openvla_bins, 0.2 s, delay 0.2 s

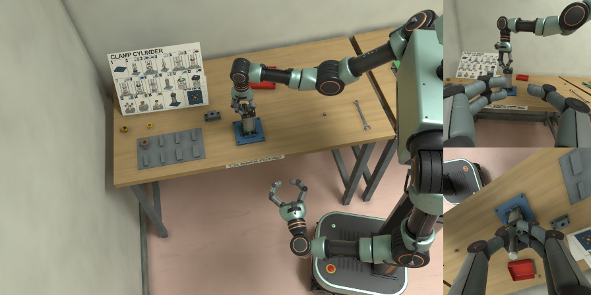R 91 -153 1613, 10 53 84, -95 -20 23, 2, tips 0 -10 145, 12 8 146, -12 9 147. L 222 118 1380, -17 -87 46, 98 -19 2, 29, tips 0 24 129, 12 -23 131, -12 -23 131. Base. Camera 2317, -9 -54 -84

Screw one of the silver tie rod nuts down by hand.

128 128 128 131 139 147 1 128 125 130 128 129 129 128 131 130 128 128 128 128 128 128 59 128 128 128 128 128 128 128 128 128 128 128 128
